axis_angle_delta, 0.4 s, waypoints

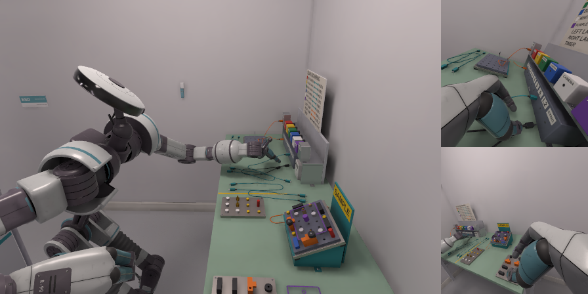R 398 -534 407, -6 70 -71, 97 21 13, 13, tips 22 34 153, 23 81 155, 8 54 93. L 764 646 59, 73 22 -65, 33 -94 4, 12, tips 21 -35 153, 23 -81 155, 9 -54 93. Base. Camera 653 -847 786, -15 91 -40, 99 14 -4

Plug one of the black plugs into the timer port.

right position: -0.1 0.0 0.0; rotation: 0.88 -0.45 -0.14 0.1; gripper: 1.3; thumb: 0.0 0.0 0.0; index: 0.0 0.0 0.0; middle: 0.0 0.0 0.0
left position: 4.9 1.1 -2.7; rotation: 0.26 -0.70 -0.66 1.8; gripper: 1.3; thumb: 0.0 0.0 0.0; index: -0.1 0.0 0.0; middle: 0.0 0.0 0.0
